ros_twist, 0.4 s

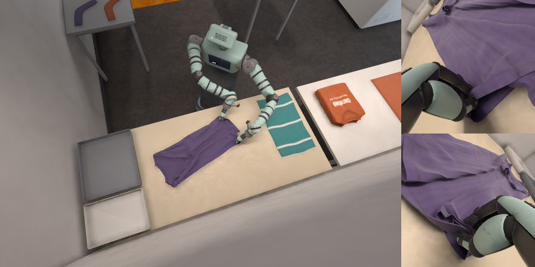R 493 202 15, 2 0 -100, 99 -14 2, 2, tips 14 36 102, 18 50 104, 3 51 104. L 615 389 13, -3 1 -100, -83 56 3, 0, tips 14 -41 101, 18 -49 105, 3 -46 104. Base. Camera 1174 277 1430, -32 -12 -94, -42 91 3

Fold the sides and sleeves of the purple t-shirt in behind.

right_twist: {linear: {x: 0.007, y: -0.003, z: 0.012}, angular: {x: 0.00, y: -0.02, z: 0.00}}
right_gripper: {position: 0.000}
right_thumb: {thumb_x: 0.000, thumb_y: 0.004, thumb_z: -0.002}
right_index: {index_x: -0.001, index_y: -0.003, index_z: -0.002}
right_middle: {middle_x: 0.001, middle_y: -0.003, middle_z: -0.001}
left_twist: {linear: {x: 0.006, y: -0.003, z: 0.012}, angular: {x: -0.02, y: -0.02, z: 0.00}}
left_gripper: {position: 0.000}
left_thumb: {thumb_x: 0.000, thumb_y: 0.000, thumb_z: 0.000}
left_index: {index_x: 0.000, index_y: 0.000, index_z: 0.000}
left_middle: {middle_x: 0.000, middle_y: 0.000, middle_z: 0.000}
cmd_vel: {linear: {x: 0.000, y: 0.000}, angular: {z: 0.000}}
